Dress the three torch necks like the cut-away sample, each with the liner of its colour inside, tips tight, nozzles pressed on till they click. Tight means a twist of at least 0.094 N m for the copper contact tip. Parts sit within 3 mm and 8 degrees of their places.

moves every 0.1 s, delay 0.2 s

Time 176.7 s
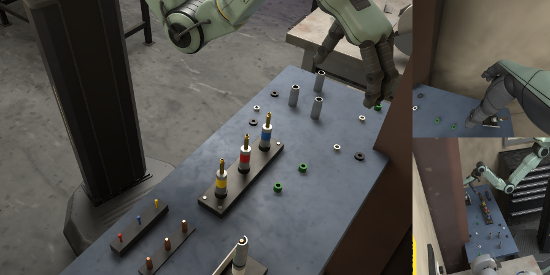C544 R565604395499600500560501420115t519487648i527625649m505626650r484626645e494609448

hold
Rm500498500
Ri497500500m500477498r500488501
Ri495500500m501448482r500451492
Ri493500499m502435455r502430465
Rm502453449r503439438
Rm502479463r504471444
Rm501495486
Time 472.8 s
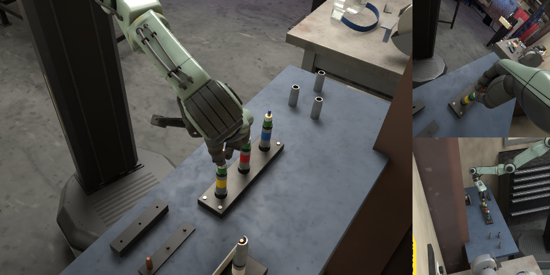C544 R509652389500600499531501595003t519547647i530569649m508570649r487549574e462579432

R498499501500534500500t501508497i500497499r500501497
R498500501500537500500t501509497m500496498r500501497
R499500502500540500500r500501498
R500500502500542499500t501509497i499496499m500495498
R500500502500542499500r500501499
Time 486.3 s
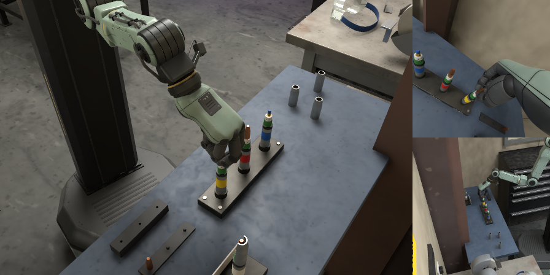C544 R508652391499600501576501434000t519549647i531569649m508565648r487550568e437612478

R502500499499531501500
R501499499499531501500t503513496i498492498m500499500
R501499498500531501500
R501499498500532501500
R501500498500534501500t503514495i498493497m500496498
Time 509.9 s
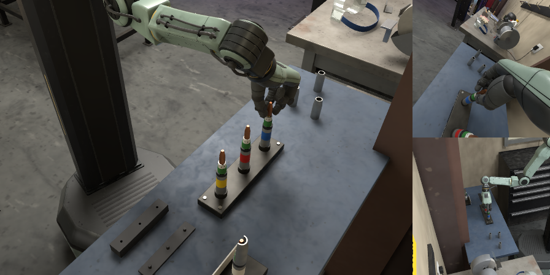C544 R537653428499600499569501572008t519543648i531567649m508573650r487552568e458603465

R502499499500458500500t500499500i500503500r500499503
R502498499501460500500t501498501i500500501m501498500r500496512
R501498500500467501500t501498501i500497501m501495500
R501498500500476501500t501498501m500495500
R501499501500487500500i500494500m500494500
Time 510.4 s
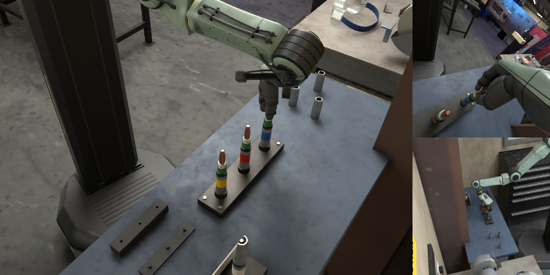C544 R538653428501600500498500600010t519541648i531569650m508571650r487549575e477586452

Rt500502499i500498499m500499499
Rt500507498i499497498m500498498r500501499
Rt501511497i499496498m499497498r500500496
R500500499500503500500t501509498i499497499
R500500500500518500500i499497499m500496498r500500496
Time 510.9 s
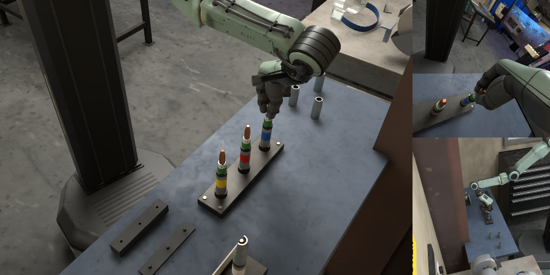C544 R539652428501600499482501598004t520542648i531564649m508567649r487548579e483580451

R499500500500533500500t500507498i499496498m500496498r500500497
R498500500500540500500t500507498i499495498m500496498r500500497
R498500501500542500500t500509497i499495498m500495498r500501497
R498500501500542500500t501510497m500494498r500501497
R498500501500543499500t502511497i499495499r500501497
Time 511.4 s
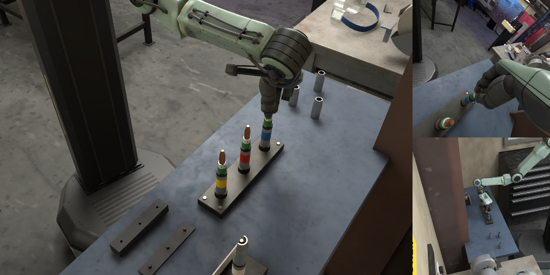C544 R538652428500600499531501595001t519545648i531563649m508567649r487548573e473590454

R498500501500544499500m499493497r500501497
R498500502500543499500i498495498
R498501502500541500500t501511497i498494498m499492497r500501498
R498501502500540500500
R498500502500537500500i499495498m500491496r500502499
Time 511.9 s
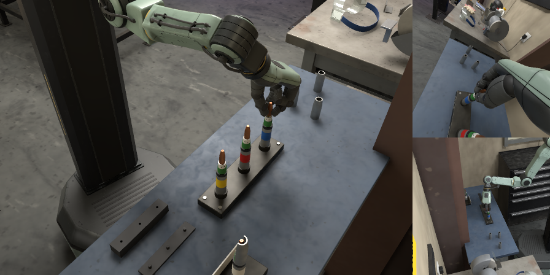C544 R538652428499600500590501544000t519546648i530561649m507567650r487550569e454606468

R498501502499535500500
R499501502499534500500
R498500502500532500500m500492496
R498501502500531500500
R499501502499531500500
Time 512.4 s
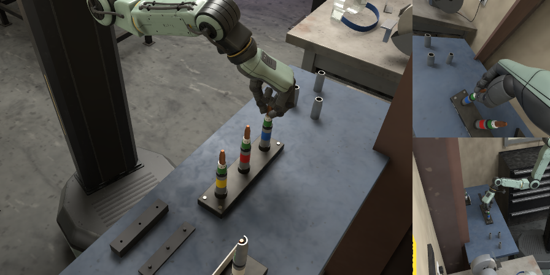C544 R538652429499600500597501477000t519547648i531561649m507567650r487552567e443612483

R499500502499531500500
R499501502500531500500t501509497m500490496
R499501501500531500500
R499500501500531501500m500491496
R499500501500532501500
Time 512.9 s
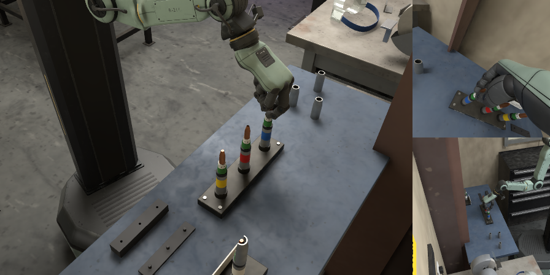C544 R538652429500600501568500427000t520548648i531562649m508568650r487552567e440614489

R499501501500533501500
R499500501500534501500
R499500501500536501500
R499500501500539501500
R499500501500541501500
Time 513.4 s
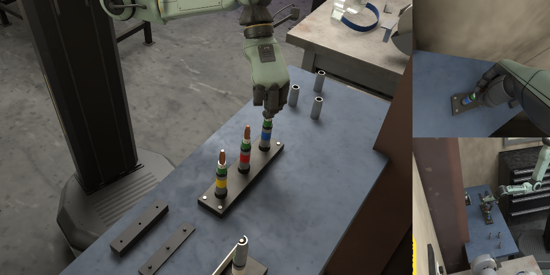C544 R539652430500600501513501401000t520547648i531562649m508568650r487552567e449612489

R498500501501541501500i498495498m499489495
R498500501501540501500t500507498i498496499m499493497
R498500501500534501500t500503499i499498499m500497499
R497500501500525501500t499500500i500500499m500501500
R497501500501514501500t500499500i500501500
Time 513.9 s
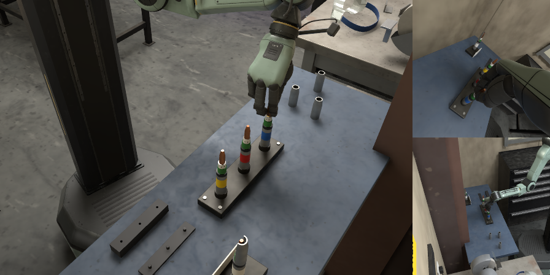C544 R540652429501600500442501418000t520547648i531562650m508567650r487552567e470603484

R497501499501503501500i500501500m500501500
R497501499501485501500t500499499i500502500m500502500
R497501500501468500500t500498499i500504500m501504500
R497500501500460500500t500495500i501509500m501506500r500499503
R496500501499458500500t499494501i501511501m500505500r500499506
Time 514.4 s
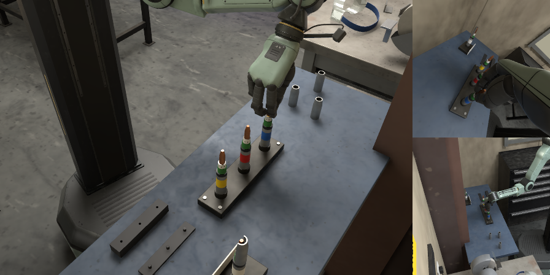C544 R540653429500600501441501419003t520544648i531564649m508569650r487552567e474600482

R497500500499458500500t500495501i500510501m500502500r500499506
R499500500500460500500t500498501i499503501m500499500r500499506
R499500500500463499500t500501500i499499500r500498505
R499500499500464499500t500501500i499497500r500498505
R498500499499466499500
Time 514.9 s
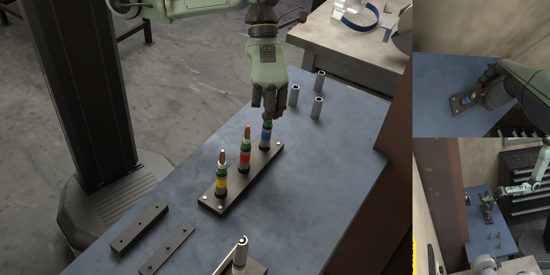C544 R538652429499600501513501401017t520538649i531575650m509574650r487550575e453610488

R498500500499468499500r500499502
R499500500500469499500
R499500499500469499500
R499500499500469500500
R499500499500469500500
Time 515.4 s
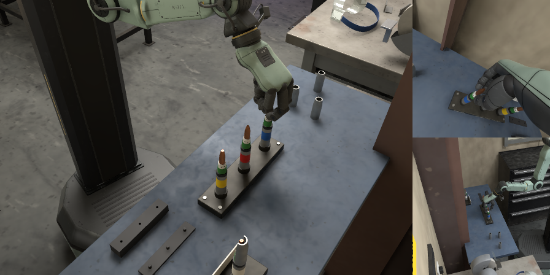C544 R538652429499600500569501427015t520539649i530573650m509573650r487548579e442613489

R500500498500469499500
R499500499501469499500
R499500499501469500500
R500500498500469500500
R500500498500466500500
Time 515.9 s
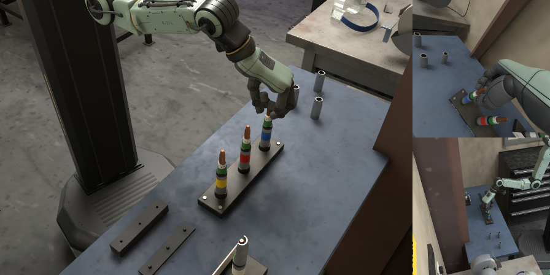C544 R537652428499600500598501478015t520539649i531573650m509573650r487548579e441613485

R500499499501464500500
R501499499501463500500
R501500498501460501500
R501500499501457501500
R501500499501457500500
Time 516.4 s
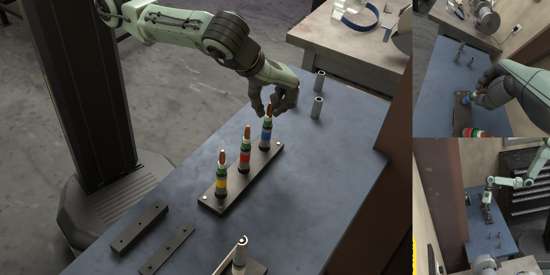C544 R538653428500600499590501543015t520539649i531573650m509573650r487548579e451608472

R501500499500457500500
R501499499500457501500
R501499500500457501500
R501499500500458501500t500501500i500498500m500498500
R502499501500466501500t500505500i500495500m500495500
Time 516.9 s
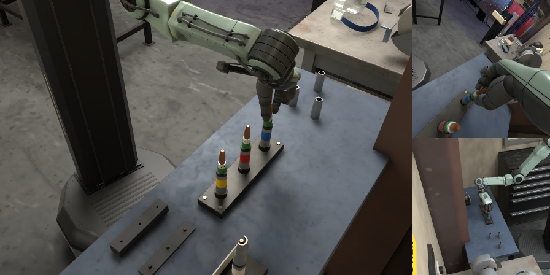C544 R538653427501600499530501595015t520539649i530573650m509573650r487548579e469594456

R501498501500475501500i500494500m500494500
R500499501500485501500t500505500i500494500m500494500
Rt500505500i500498500m500499500
Rt500501499i500498499m499498499
Rt500506497i499496498m499495497r500500499
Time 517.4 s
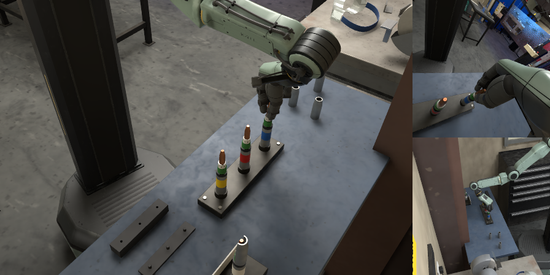C544 R539653427501600500482500598005t520544649i531567651m509568651r487548579e483580451

Rt501510496i499493497m499492496r500500496
Rt501509497m500494497
R499499500500506500500i499495499r500500496
R499499499500523500500m500495498r500500497
R498499499500536500500r500500497
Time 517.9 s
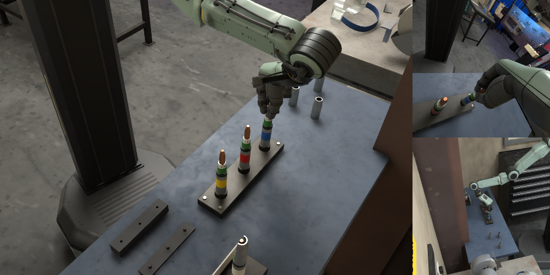C544 R539653427500600500483501599001t520545648i531565649m508567650r487548576e484579451

R498500500500541500500t501509498i499495498m500494498r500501497
R498500500500542500500t501510497m500493497r500501497
R498500500500542499500t501511496i498494497m499492496r500501497
R498500500500543499500i498495498r500501497
R498500500500543500500
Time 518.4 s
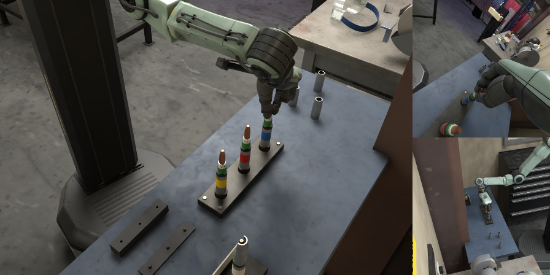C544 R538653427499600499550501587000t520546648i531564650m509567650r487549571e468594457

R499500500499542500500i499494498r500501498
R499500501499541499500
R499500501499539499500r500502499
R499500500499536500500
R500500500499534500500
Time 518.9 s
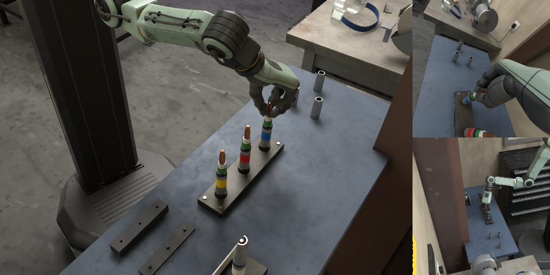C544 R538653428499600500597501525000t520547647i531564649m507567650r487550568e450608473

R500500500499533500500
R500499500499532500500
R500499500499531500500
R500500500500530499500
R500500500500530499500
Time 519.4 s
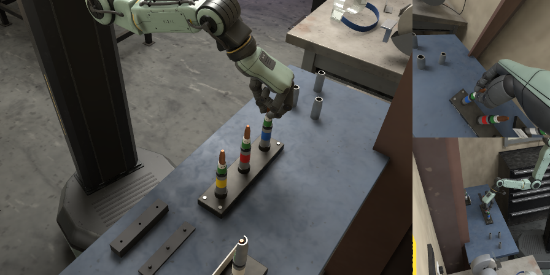C544 R538653429499600500593501462000t520547647i531564649m507566649r487552567e442613485

R500500500499531500500
R500500499499531501500
R500500499500531501500
R500500499500532500500
R500500499500533500500
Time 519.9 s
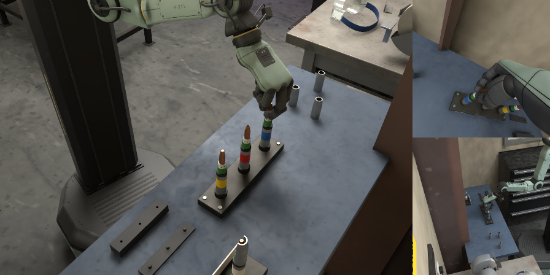C544 R538653429500600500556501417000t521547647i531564649m507565649r487552567e442613490

R500500499500534501500
R500500499500537501500
R500500499500539501500t499511497m500495498
R500500499501540501500
R500500499501541501500
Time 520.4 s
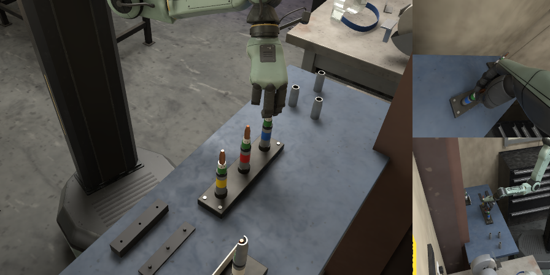C544 R539653429501600500493500400000t521547647i531564649m507565649r487552567e454610488

R499500499501539501500t500507498i499497499m500497499
R499500499501531501500t500502499i500499499m500499499
R498500499501516501500t500499500i500501500m500500499
R498500499501489500500m500501500
R498500500501467500500t500500499i500502500m500501500
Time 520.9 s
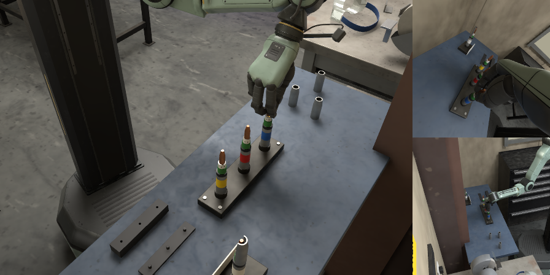C544 R540653429500600500433500426000t520545648i531563649m507566649r487552567e474600483

R497500501500459500500t500500499i500502500m500502500
R497500501500458500500t500497499i500504500m500504500
R498501500500458500500i500504500m500505500
R499501500500460500500t500497500i500503500m500503500
R499501501500463500500t500500501m500501500
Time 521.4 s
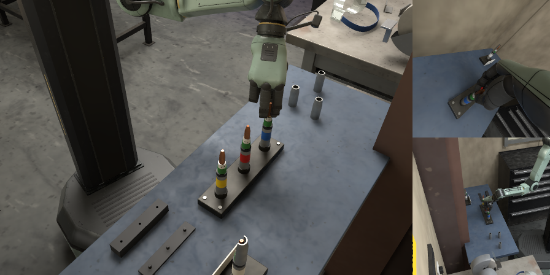C544 R539652429499600501488501401007t520542648i531568649m507569649r487552567e460608487

R499500501500465499500i500502500m500501500r500498503
R499500500501466499500t500500501r500498506
R499500500501468499500
R499500500500469499500
R499500499500469499500r500499502
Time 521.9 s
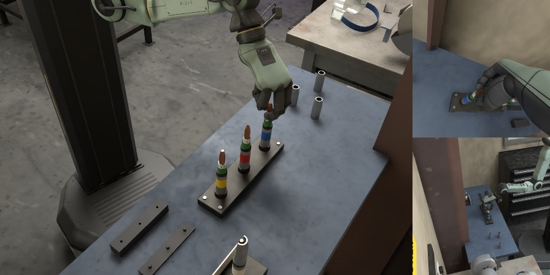C544 R538653429498600501553501415012t520541649i532571649m507572649r487550572e444613489

R499500499501469499500i499501501m501501501r500499503
R499500499501469499500r500499503
R500500499500469499500
R500500499500468499500r500500501
R500500499501468500500
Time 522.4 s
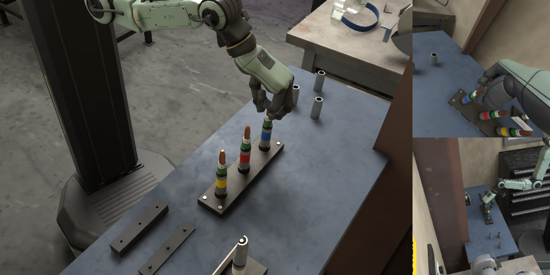C544 R537653428499600500591501458014t520540649i531573650m508573650r487549576e441613487

R500500499501468500500
R501499499501466500500
R501499499501463500500r500500501
R501499499501461499500t499499500
R500500498501459500500r500500502
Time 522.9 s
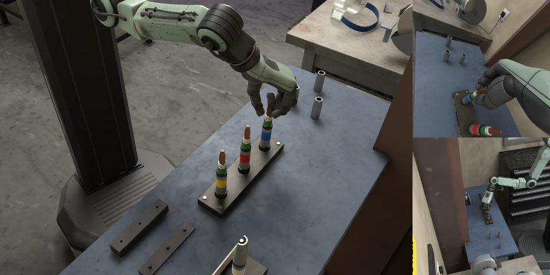C544 R537653428499600499598501520013t520540649i531573650m508573650r487549577e447610477

R501499498501457500500
R501499499501457500500
R501499500500457500500
R501499500500457500500r500500501
R502498500501457501500
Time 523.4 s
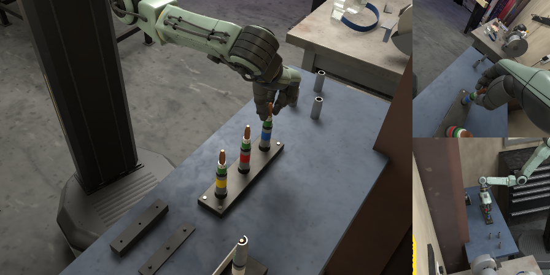C544 R538653427500600499555501584014t519539649i531572650m508573650r487549579e462599461

R502498500501460501500t500503500i500497500m500498500
R501498500500468501500t500506500i500494500m500495500
R500499501500478501500i500494500m500495500
R500499501500489500500t500505500i500493500m500500499
Ri500494499m500501499
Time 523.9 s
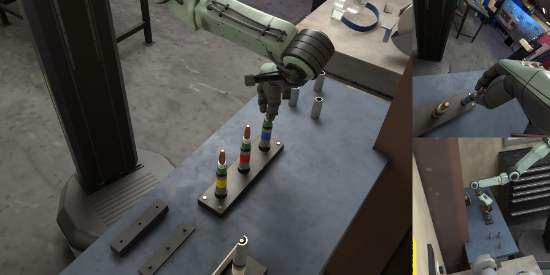C544 R539653427500600499487501599008t519543649i531569651m508571650r487549580e481582451

Rt500506498i499497498m500496498r500500499
Rt501509496i499498498m500493498r500500496
R501500500500504500500
R500500500500519500500t501509497m499493498r500500496
R499499500500535500500r500500497
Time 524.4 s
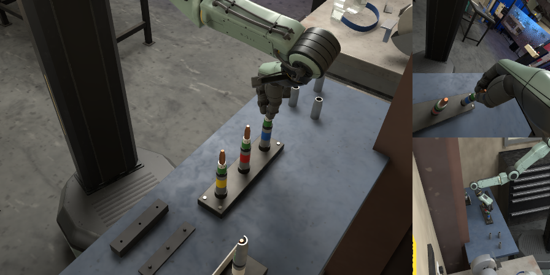C544 R539653427501600500483501598002t520546648i530564649m509570650r487549577e483580451

R498499500500541500500r500500497
R499499500500541500500t500509497i499497499r500500497
R499500500500541500500t500510497i499496499m500493497r500501497
R499500500500542499500t500511496i499495498r500501497
R499500500500543499500r500501497
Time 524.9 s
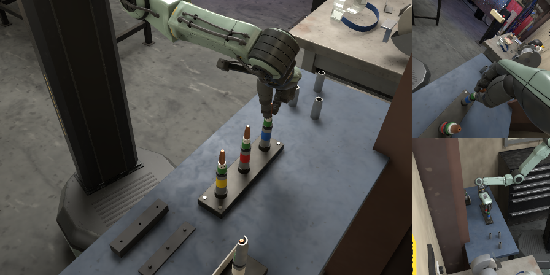C544 R538653427499600499547501588000t520547648i530564649m508569650r487549572e469594456

R499500500500542499500m500492496r500501497
R499499500499541500500
R500499500499539500500
R500499500500537500500
R500499500500535499500
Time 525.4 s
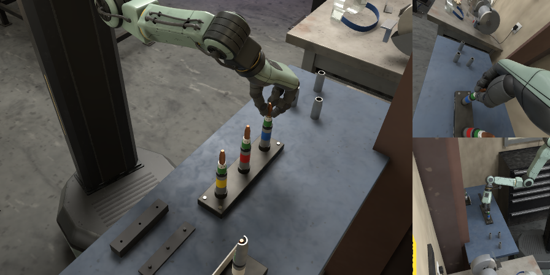C544 R537653428499600500596501528000t520548648i531564649m508569650r487551568e451608472

R500499500499533500500
R500499500499531500500
R500499499499531500500
R499499499500531500500
R499499499500530500500
